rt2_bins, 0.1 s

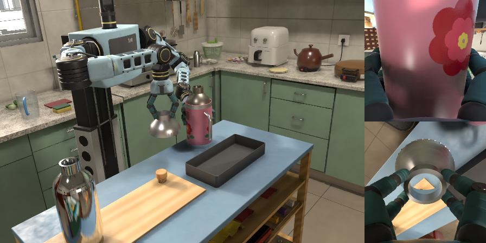R 388 -167 205, 0 0 -100, 86 51 0, 42, tips 19 -29 130, 19 29 131, -19 30 131, -19 -31 131. L 442 31 123, 67 -69 -26, 72 70 0, 106, tips 19 61 131, 19 -62 131, -19 -65 130, -19 62 131. Base. Camera 968 -1138 627, -43 82 -38, 90 44 -5

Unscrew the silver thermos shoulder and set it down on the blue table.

0 128 126 112 128 128 127 193 128 128 128 128 128 128 128 128 128 128 128 128 128 128 128 128 128 128 46 128 128 128 128 129 129 128 128 128 128 129 128 128 128 128
